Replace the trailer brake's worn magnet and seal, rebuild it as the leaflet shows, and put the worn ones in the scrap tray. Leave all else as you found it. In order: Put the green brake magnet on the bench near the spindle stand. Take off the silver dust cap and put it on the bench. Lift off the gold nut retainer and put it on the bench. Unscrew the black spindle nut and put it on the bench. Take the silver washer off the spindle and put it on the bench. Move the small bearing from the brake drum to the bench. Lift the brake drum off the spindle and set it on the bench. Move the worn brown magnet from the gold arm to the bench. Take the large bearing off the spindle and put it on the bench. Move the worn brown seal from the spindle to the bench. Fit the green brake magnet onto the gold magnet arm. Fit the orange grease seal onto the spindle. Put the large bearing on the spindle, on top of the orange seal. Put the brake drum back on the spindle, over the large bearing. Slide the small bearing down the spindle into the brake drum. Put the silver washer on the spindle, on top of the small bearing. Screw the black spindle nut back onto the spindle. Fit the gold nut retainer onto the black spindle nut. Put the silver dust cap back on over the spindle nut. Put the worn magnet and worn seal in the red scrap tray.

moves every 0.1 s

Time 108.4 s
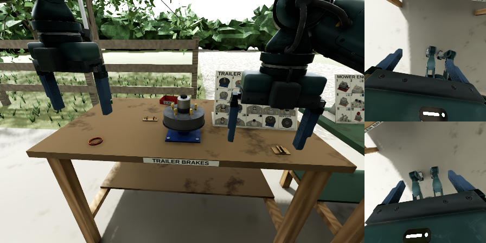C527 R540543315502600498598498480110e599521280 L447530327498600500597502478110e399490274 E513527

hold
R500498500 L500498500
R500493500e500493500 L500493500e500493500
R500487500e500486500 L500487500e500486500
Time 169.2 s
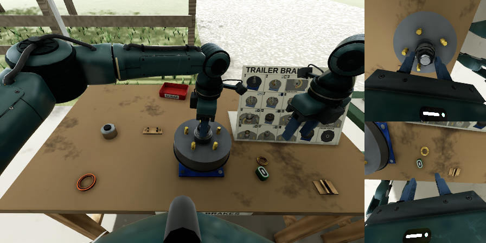C544 R578582322502600499596498527048e629529265 L517589338500600501473501404050e449528311 E500544

L500500500501555500500
L500500500500555500500
L500500500500556500500e499502500
L500500501500556500500
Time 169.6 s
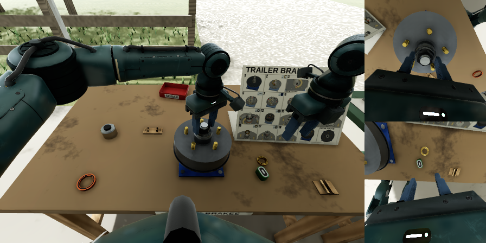C544 R578582322502600499596498527048e629528265 L519588340502600501411502455050e449529311 E500544

L500500500500556500500
L500501500500555500500e499502500
L500500500500550500500
L500500500500543500500
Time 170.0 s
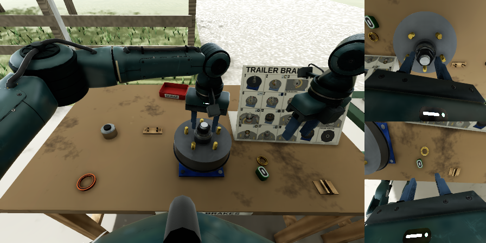C544 R578582322502600499596498527048e629529265 L521589339502600499405502530050e449530311 E500544

L500500500500526500500
L500500500500509500500
L500500500
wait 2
L500500499500499500475
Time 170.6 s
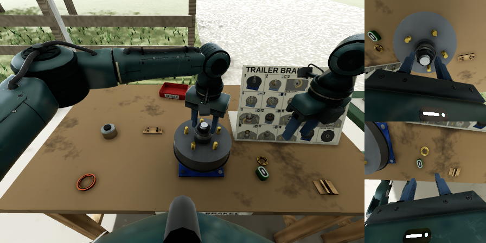C544 R578582322502600499596498527048e629529265 L521589339502600499411502545050e449531311 E500544

L501500499500498500500
hold
L500500500500497500500
L500500500500483500500
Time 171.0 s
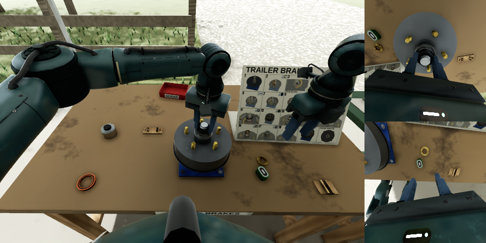C544 R578582322502600499596498527048e629529265 L521589339502600499409502542035e449531311 E500544

L500500500500466500500e501497500
L500499500500454500500
L500499500500448500500e501496500
L500499500500445500500
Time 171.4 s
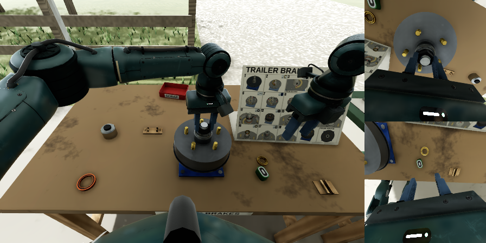C544 R578582322502600499596498527048e629529265 L520589339502600500402502481035e449530311 E500544

L500499500500444500500e499494499
L500499500500444500500
L499499500500444500500
L499499499500444500500e501495500
